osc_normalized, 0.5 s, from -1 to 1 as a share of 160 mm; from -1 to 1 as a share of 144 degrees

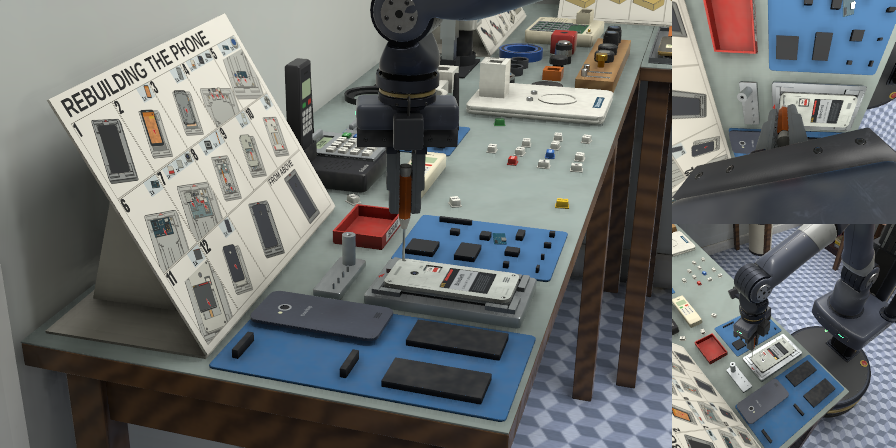R 558 1 96, 1 0 -100, -94 -33 -1, 13. Base. Camera 254 1055 537, 32 -86 -39, -94 -34 -2

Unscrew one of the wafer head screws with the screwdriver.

[0.000, -0.005, 0.001, -0.001, 0.002, 0.418, 1.00, 0.000, 0.000, 0.000]
